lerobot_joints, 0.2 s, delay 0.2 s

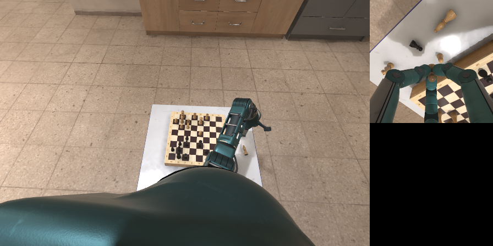R joints 6 28 69 -29 -70 -132, 579 -106 506, 0 0 -100, -63 78 0, 5, tips 0 -10 152, 10 6 152, -10 6 153. Torso joints 385. Camera 94 23 1264, 48 17 -86, 34 -94 0
{"j1.pos": 6.5, "j2.pos": 28.4, "j3.pos": 69.5, "j4.pos": -28.6, "j5.pos": -69.6, "j6.pos": -131.9, "grip.pos": 3, "thumb_x.pos": 0.0, "thumb_y.pos": -9.8, "thumb_z.pos": 152.3, "index_x.pos": 10.0, "index_y.pos": 5.8, "index_z.pos": 152.3, "middle_x.pos": -9.6, "middle_y.pos": 5.5, "middle_z.pos": 152.5, "t1.pos": 384.7}

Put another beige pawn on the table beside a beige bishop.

{"j1.pos": 7.7, "j2.pos": 34.3, "j3.pos": 43.5, "j4.pos": -38.4, "j5.pos": -59.2, "j6.pos": -109.6, "grip.pos": 0, "thumb_x.pos": 0.0, "thumb_y.pos": -0.5, "thumb_z.pos": 147.6, "index_x.pos": -3.1, "index_y.pos": -1.7, "index_z.pos": 144.7, "middle_x.pos": 3.5, "middle_y.pos": -1.9, "middle_z.pos": 144.7, "t1.pos": 384.7}
